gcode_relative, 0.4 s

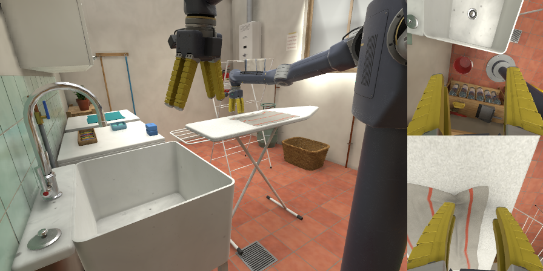R 632 -706 377, -1 2 -100, 77 -63 -2, 78. L 489 269 602, 15 -5 -99, -34 -94 0, 110. Camera 284 725 679, 37 -88 -30, -93 -37 -6

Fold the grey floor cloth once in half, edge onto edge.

T1 G91 G1 X3.1 Y-0.4 Z-35.2 A-0.1 B0.0 C0.0 S54.5
